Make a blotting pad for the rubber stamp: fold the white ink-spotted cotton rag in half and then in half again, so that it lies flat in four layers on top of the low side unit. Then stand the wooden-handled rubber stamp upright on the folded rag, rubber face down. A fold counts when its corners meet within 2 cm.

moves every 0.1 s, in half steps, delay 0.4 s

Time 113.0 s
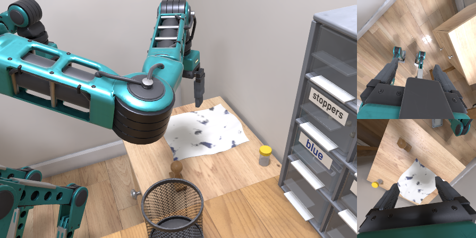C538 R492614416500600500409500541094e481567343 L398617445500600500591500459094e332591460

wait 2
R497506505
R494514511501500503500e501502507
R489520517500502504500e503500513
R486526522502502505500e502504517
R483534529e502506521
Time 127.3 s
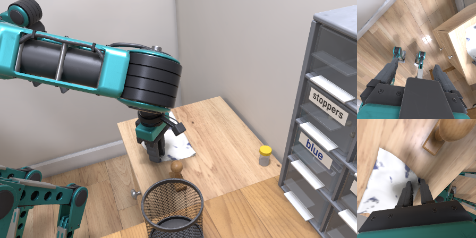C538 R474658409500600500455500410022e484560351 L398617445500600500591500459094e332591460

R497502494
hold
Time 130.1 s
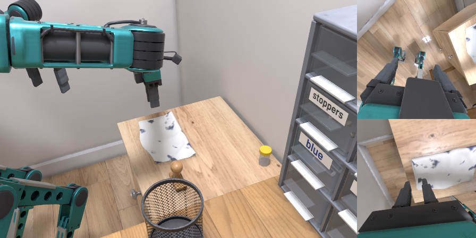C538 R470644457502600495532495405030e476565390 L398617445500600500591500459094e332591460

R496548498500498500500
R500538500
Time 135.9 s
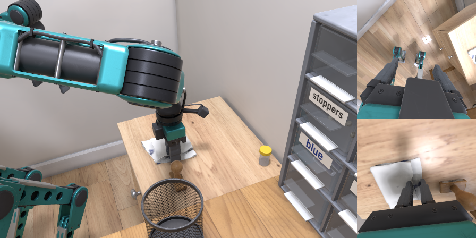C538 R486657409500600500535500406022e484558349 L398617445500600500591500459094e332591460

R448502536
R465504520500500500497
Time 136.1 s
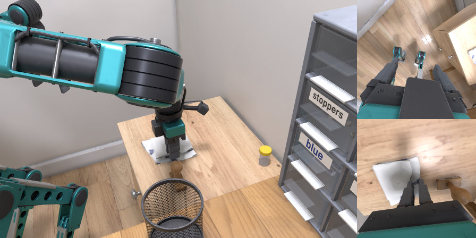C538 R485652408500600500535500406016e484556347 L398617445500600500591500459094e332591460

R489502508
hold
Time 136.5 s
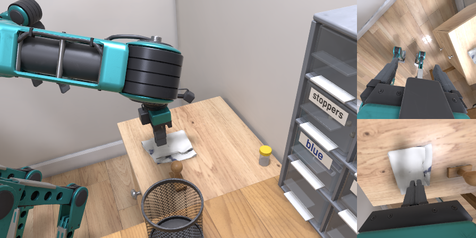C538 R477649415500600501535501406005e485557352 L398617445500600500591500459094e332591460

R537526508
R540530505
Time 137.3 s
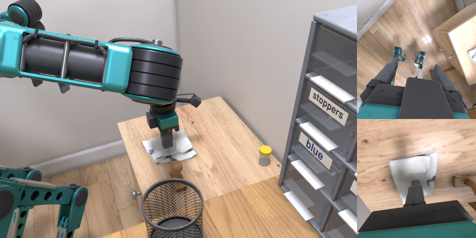C538 R482655418500600501535500406000e484560355 L398617445500600500591500459094e332591460

R502474496
R502454501
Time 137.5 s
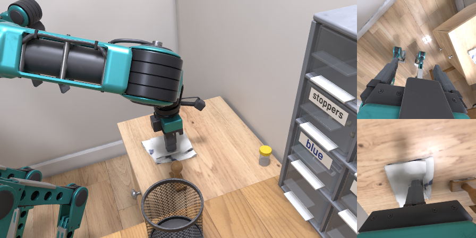C538 R484656415500600501535501406000e484560354 L398617445500600500591500459094e332591460

R500448500
R500464500
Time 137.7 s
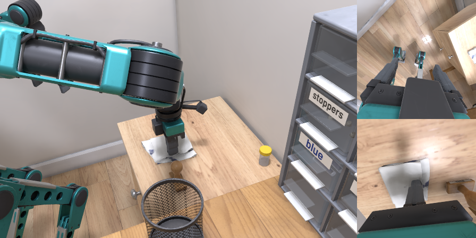C538 R485657413500600501535501406000e484560353 L398617445500600500591500459094e332591460

hold
hold
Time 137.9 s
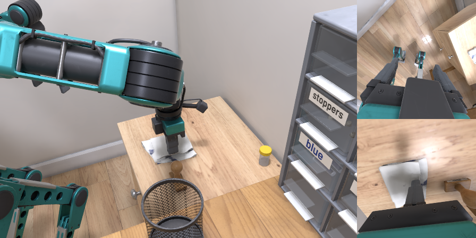C538 R485654413500600501535501406000e484558351 L398617445500600500591500459094e332591460

hold
R503502529
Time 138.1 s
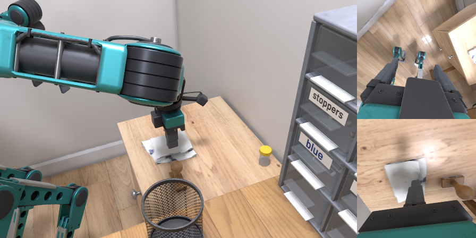C538 R485650413500600501535501406000e485556349 L398617445500600500591500459094e332591460

R507504556e503512551
R507508569
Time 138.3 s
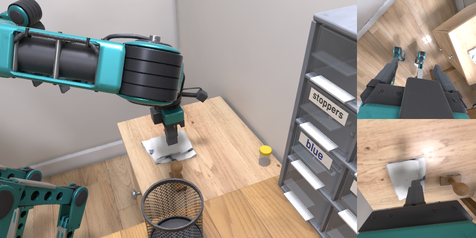C538 R485647413500600501535501406000e485556348 L398617445500600500591500459094e332591460

R507516569
R505528556
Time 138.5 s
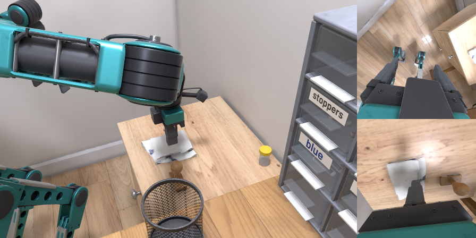C538 R485647413500600501535500406000e485556348 L398617445500600500591500459094e332591460

R501534541
R501532521
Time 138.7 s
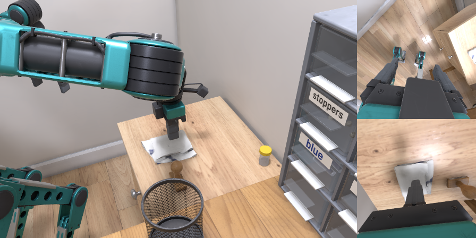C538 R486648421500600501535501406000e485557354 L399617445500600500591500459094e332591460

R502524505
R502512496
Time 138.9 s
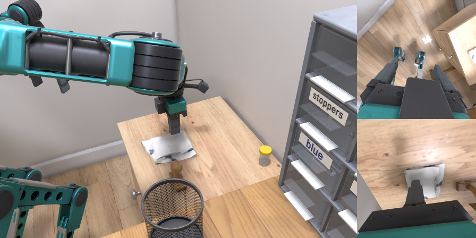C538 R487650428500600501535500406000e484560361 L398617445500600500591500459094e332591460

R502504492
R503502490
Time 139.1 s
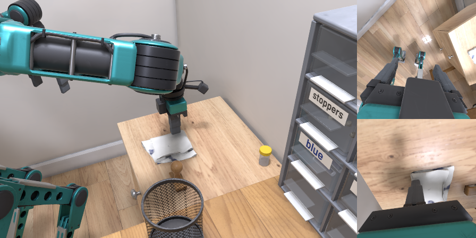C538 R487654432500600500535500406000e483563367 L398617445500600500591500459094e332591460

R503498490
R503488495
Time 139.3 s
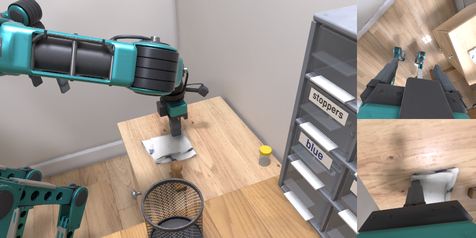C538 R487656432500600501535500406000e483564368 L398617445500600500591500459094e332591460

R502476496
R500460491
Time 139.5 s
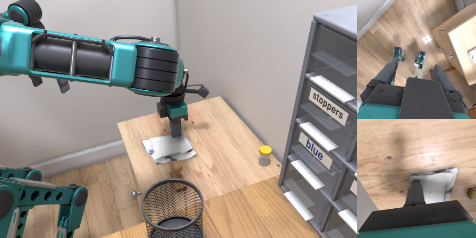C538 R487656431500600501535500406000e483564368 L398617445500600500591500459094e332591460

R498452483
R497468487
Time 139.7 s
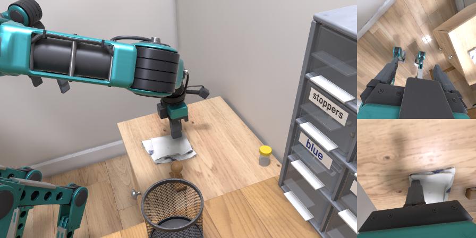C538 R487656430500600501535500406000e483564367 L398617445500600500591500459094e332591460

hold
hold
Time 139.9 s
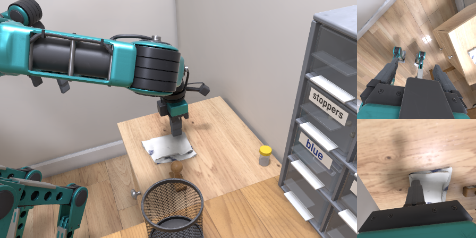C538 R488653430500600501535501406000e484563365 L398617445500600500591500459094e332591460

hold
R500494500500500500514
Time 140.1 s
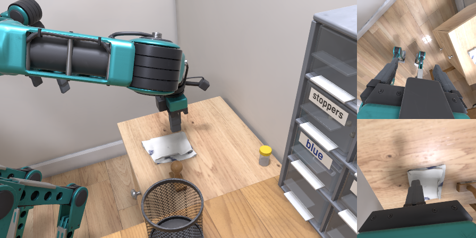C538 R487647428501600501535501406000e484560362 L398617445500600500591500459094e332591460

R500488500500500500529
R500486500
R501484498500500500540
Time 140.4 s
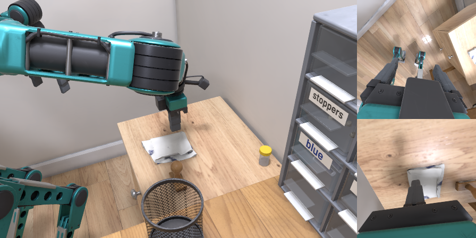C538 R487647428500600501535501406000e484560361 L398617445500600500591500459094e332591460

R502476496500500500534
R501468489499500502536
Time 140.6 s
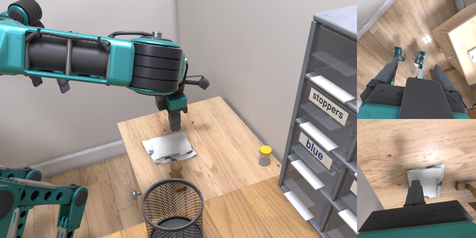C538 R487647428500600501535501406000e485559361 L398617445500600500591500459094e332591460

R501462460
R503456429500500500522
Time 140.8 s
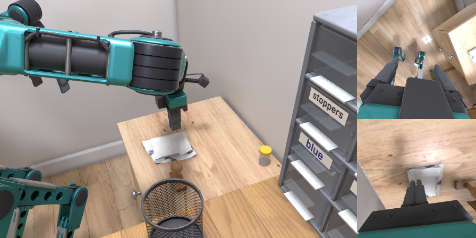C538 R487645428500600501535501406009e485559361 L398617445500600500591500459094e332591460

R505462412
R505474403
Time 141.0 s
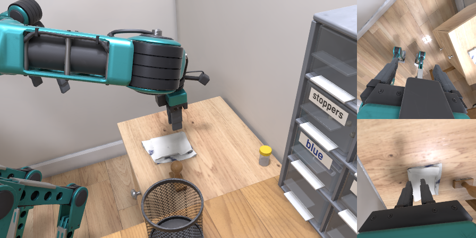C538 R487643427500600501535501406027e485558359 L398617445500600500591500459094e332591460

R503488398
R504498401
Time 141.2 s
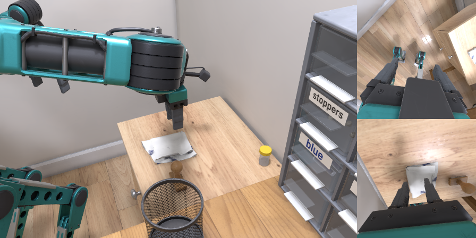C538 R487638423500600500535500406045e485555355 L398617445500600500591500459094e332591460

R504504410
R503506425
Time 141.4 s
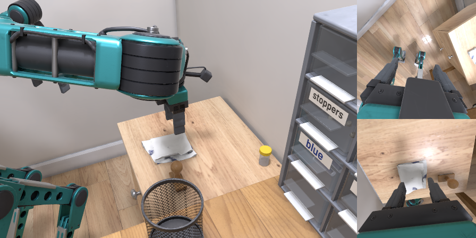C538 R488634414500600501535501406058e485551345 L398617445500600500591500459094e332591460

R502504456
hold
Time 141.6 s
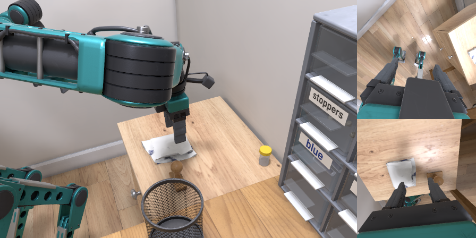C538 R488632402500600501535501406058e482547335 L398617445500600500591500459094e332591460

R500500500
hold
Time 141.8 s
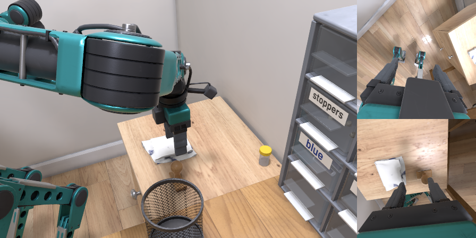C538 R489633392500600501535501406058e479543327 L398617445500600500591500459094e332591460

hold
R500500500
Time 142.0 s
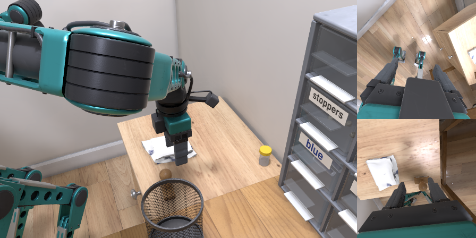C538 R489633387500600501535501406058e477541324 L398617445500600500591500459094e332591460

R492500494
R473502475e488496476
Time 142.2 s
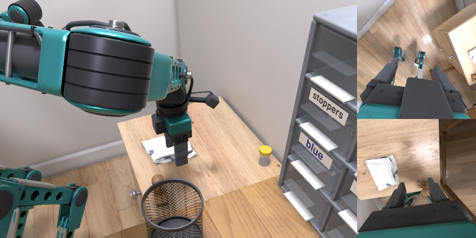C538 R489633386500600501535501406058e477541324 L398617445500600500591500459094e332591460

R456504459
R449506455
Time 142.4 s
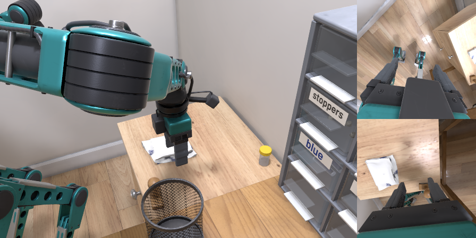C538 R489633387500600501535501406058e477541324 L398617445500600500591500459094e332591460

R451514455
R462530465
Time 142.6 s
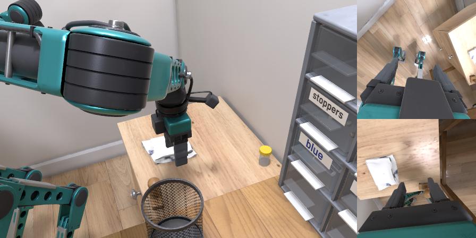C538 R488633386500600501535501406058e477540323 L398617445500600500591500459094e332591460

R475542478
R489546490
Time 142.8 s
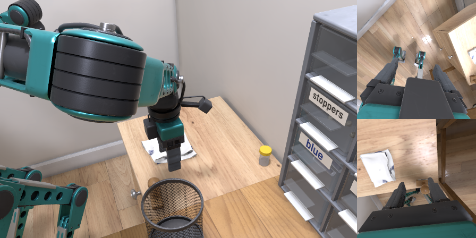C538 R485633383500600501535501406058e475539319 L398617445500600500591500459094e332591460

R497544496
R500538500
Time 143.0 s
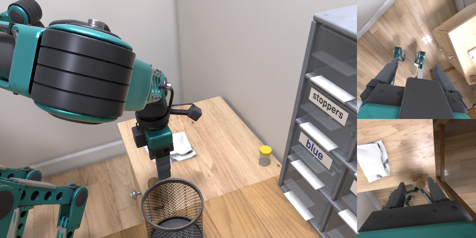C538 R478635377500600501535501406058e473537316 L398617445500600500591500459094e332591460

R500530500
R500516500
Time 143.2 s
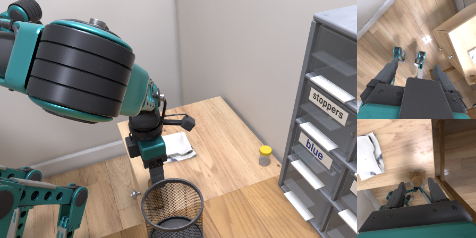C538 R475639374500600501535501406058e473537317 L398617445500600500591500459094e332591460

R500504500
hold
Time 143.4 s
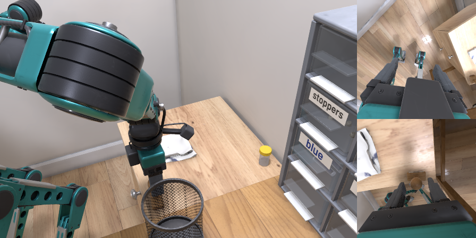C538 R475644374500600501535501406058e475539320 L398617445500600500591500459094e332591460

R500500500500500500460
R500500500500500500460
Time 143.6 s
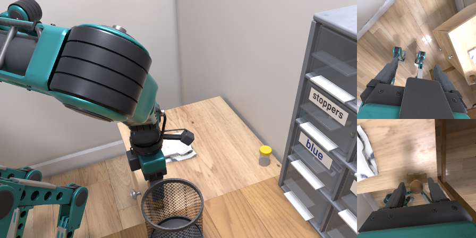C538 R475648374500600501535501406058e476540322 L398617445500600500591500459094e332591460

R500500500500500500460
R500500500500500500460
R500500500500500500460
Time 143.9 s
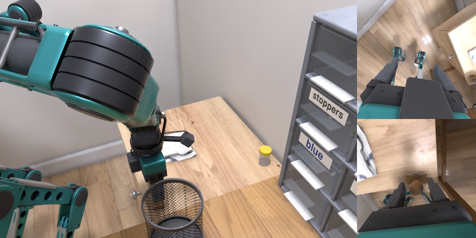C538 R475649373500600501535501406058e476541322 L398617445500600500591500459094e332591460

R500500500500500500467
hold
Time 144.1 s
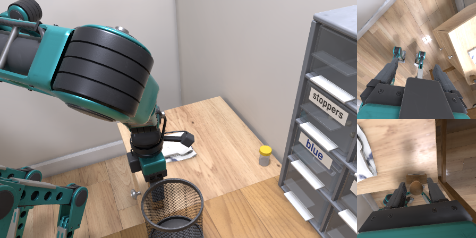C538 R475649373500600501535501406050e476541322 L398617445500600500591500459094e332591460

hold
hold
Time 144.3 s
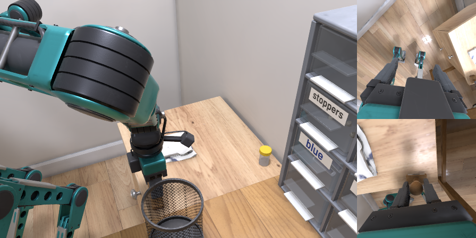C538 R475649373500600501535501406032e476541322 L398617445500600500591500459094e332591460

hold
R501482503
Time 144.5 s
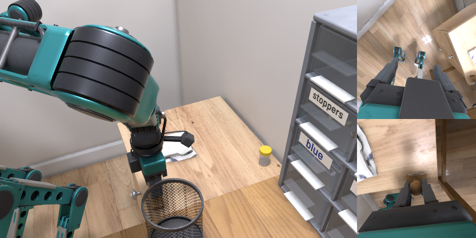C538 R475649373500600501535501406030e476541322 L398617445500600500591500459094e332591460

R502462505
R502456514
R504460527
R507470547
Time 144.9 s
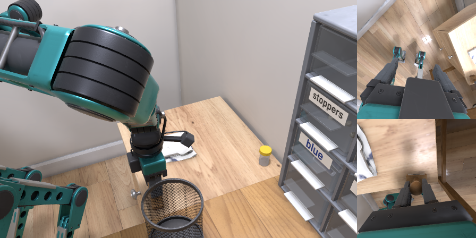C538 R475648373500600500535500406030e476541322 L398617445500600500591500459094e332591460

R510482564
R511492578
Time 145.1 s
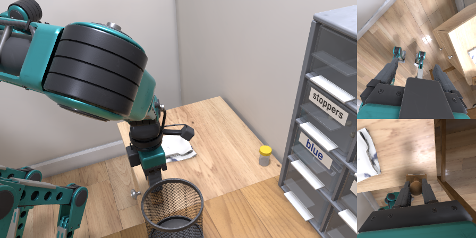C538 R475643374500600501535500406030e475539320 L398617445500600500591500459094e332591460

R512494585
R513498588
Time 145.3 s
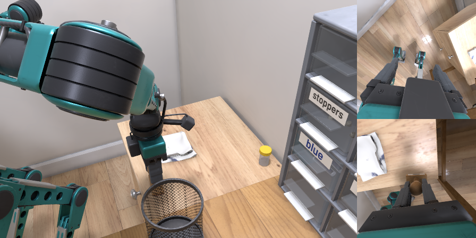C538 R476639378500600501535500406030e475538319 L398617445500600500591500459094e332591460

R514502591
R512506585
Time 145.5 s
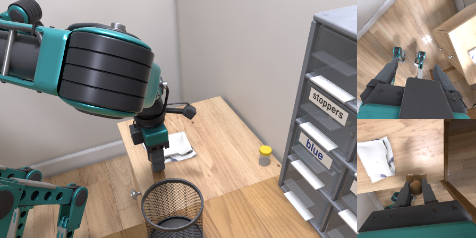C538 R477638384500600500535500406030e477541323 L398617445500600500591500459094e332591460

R511508578e514522568
R512510569
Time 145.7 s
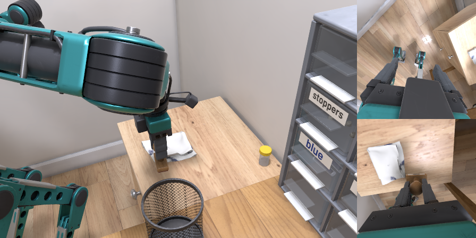C538 R478637396500600500535500406030e480545330 L398617445500600500591500459094e332591460

R509510556
R504508531
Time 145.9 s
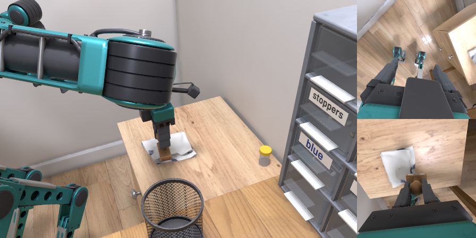C538 R480637403500600500535500406030e483549338 L398617445500600500591500459094e332591460

hold
hold
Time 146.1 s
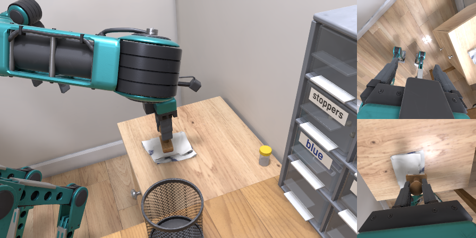C538 R481639414500600500535500406030e485552345 L398617445500600500591500459094e332591460

hold
R501512498
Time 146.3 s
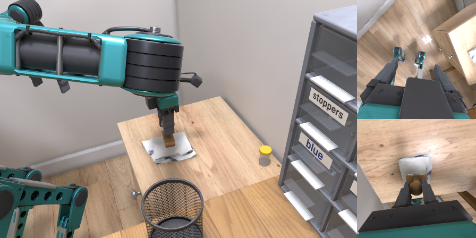C538 R482640420500600500535500406030e485554352 L398617445500600500591500459094e332591460

R501522498
R500524500
R499522502
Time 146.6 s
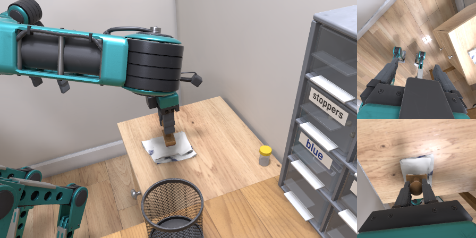C538 R482640420500600501535501406030e485554353 L398617445500600500591500459094e332591460

R500522500
R500518500
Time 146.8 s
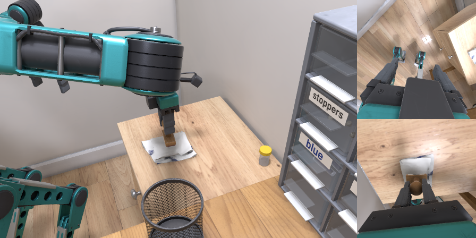C538 R482641420500600500535500406030e485555353 L398617445500600500591500459094e332591460

R500508500
R500502500500500500526
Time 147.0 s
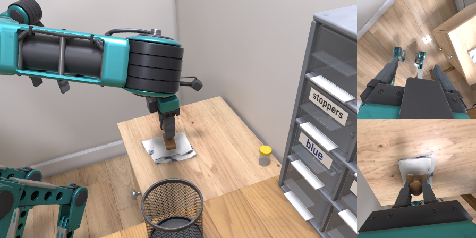C538 R482643420500600500535501406030e485556354 L398617445500600500591500459094e332591460

hold
hold
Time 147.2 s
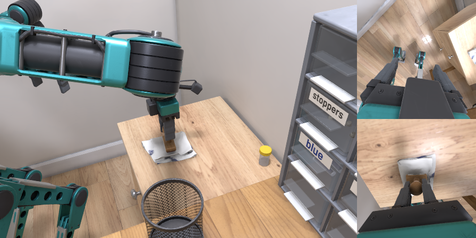C538 R482646420500600500535500406030e485557355 L398617445500600500591500459094e332591460

hold
hold
